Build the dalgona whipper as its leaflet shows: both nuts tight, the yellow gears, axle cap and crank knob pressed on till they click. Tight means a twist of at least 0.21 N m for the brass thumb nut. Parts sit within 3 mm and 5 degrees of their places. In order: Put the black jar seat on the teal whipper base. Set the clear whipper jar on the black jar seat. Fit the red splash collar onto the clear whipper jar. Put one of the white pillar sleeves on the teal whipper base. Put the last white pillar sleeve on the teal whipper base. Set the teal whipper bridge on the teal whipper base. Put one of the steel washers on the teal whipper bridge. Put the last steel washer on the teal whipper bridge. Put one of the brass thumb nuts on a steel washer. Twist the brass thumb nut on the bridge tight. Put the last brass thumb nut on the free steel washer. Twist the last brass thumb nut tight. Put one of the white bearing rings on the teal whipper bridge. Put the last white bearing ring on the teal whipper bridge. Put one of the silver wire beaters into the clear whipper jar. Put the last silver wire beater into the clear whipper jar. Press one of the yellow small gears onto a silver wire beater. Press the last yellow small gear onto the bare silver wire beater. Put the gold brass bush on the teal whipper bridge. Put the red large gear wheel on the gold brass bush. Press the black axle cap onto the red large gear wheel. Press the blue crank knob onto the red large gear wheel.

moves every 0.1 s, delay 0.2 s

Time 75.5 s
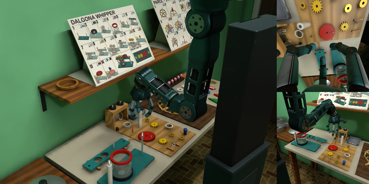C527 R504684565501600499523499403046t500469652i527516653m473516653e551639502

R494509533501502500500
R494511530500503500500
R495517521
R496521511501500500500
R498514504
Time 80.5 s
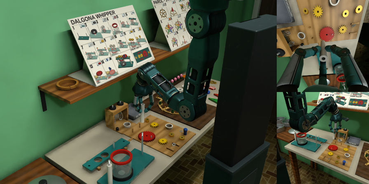C527 R505676561501600500527500404014t500485652i514508653m487507651e553640498

R500485474499496499500
R499488473499496500500
R499490472499496500500
R499491472499496500500t500508496i488492493m509496495
R499489472499496500500t500509496i486491492m511495495
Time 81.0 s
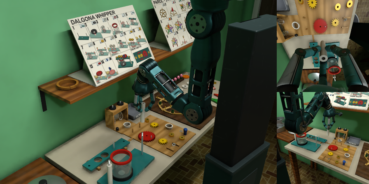C527 R505668547501600500534500406014t500485652i514508653m487507651e559640494

R499488472500497500500t500508496i487492492m510496495
R499493476500498500500t500510496i486491492m511495495
R499499481499498500500t500510495i486491491m512494493
R499502484499498500500t500509496i488492493m510496495
R499502485t500507497i490493494m508497496
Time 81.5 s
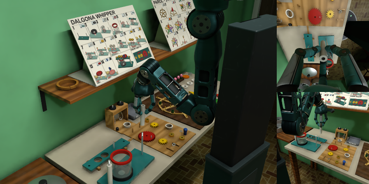C527 R505664532501600500540500408014t500485652i513508652m487508652e564639493

R500502485499499500500i490493494m508497496
R501502486499498500500i490493494m508497496
R501501492i490493494m508497496
Ri490493494m508497496
Ri490493495m508497497
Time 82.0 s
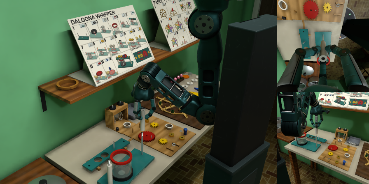C527 R505665525501600499543499409014t500485652i514508652m487508651e567639493

Ri490493495m508497497
R499501500i490493494m508497496
R499503501i489493494m508497496
R498505502i489493494m508497496
R499504501i489493494m508497496
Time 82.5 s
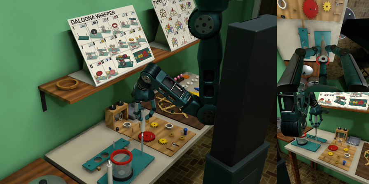C527 R504665524501600499543499409014t500485652i514508652m487508652e567639493

Ri489493494m508497496
Ri489493494m508497496
Ri489493494m508497496
Ri489493494m508497496
R500501500i489493494m508497496
Ri489493494m508497496
R500502500i489493494m508497496
